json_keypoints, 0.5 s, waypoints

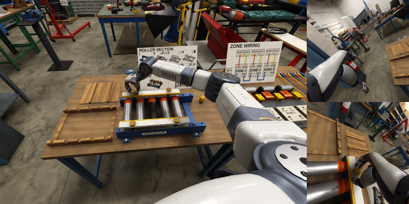R 697 -197 134, 1 0 -100, 84 54 1, 38, tips 15 20 125, 24 73 125, 6 73 125, -10 40 66, -21 39 59. L 441 396 484, 42 0 -91, -91 0 -42, 96, tips 15 12 123, 21 -106 124, 4 -106 125, -13 -107 122, -28 -104 102. Base. Camera 122 -36 656, 61 -31 -72, -45 -89 0
{"right": {"points": [696.5, -197.0, 254.2, 672.9, -212.7, 134.1, 721.5, -181.3, 134.4], "thumb": [15.1, 20.3, 124.5], "index": [23.5, 73.0, 125.0], "middle": [5.8, 73.3, 125.3], "ring": [-10.2, 40.2, 66.1], "little": [-21.4, 39.1, 59.4]}, "left": {"points": [390.3, 395.8, 593.2, 388.5, 395.7, 459.9, 493.6, 395.5, 508.9], "thumb": [15.0, 12.0, 123.1], "index": [21.1, -105.7, 124.2], "middle": [4.0, -106.2, 125.3], "ring": [-12.6, -106.9, 121.5], "little": [-28.2, -104.4, 102.2]}, "base": [0.0, 0.0, 0.000]}

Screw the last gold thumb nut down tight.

{"right": {"points": [692.1, -201.9, 253.0, 668.7, -217.3, 132.8, 717.0, -186.0, 133.2], "thumb": [15.1, 20.4, 124.0], "index": [23.5, 72.9, 125.0], "middle": [5.9, 72.9, 125.3], "ring": [-10.2, 40.2, 66.2], "little": [-21.0, 39.0, 58.7]}, "left": {"points": [390.2, 395.6, 593.2, 388.3, 395.5, 460.0, 493.5, 395.3, 509.0]}, "base": [0.0, 0.1, 0.000]}
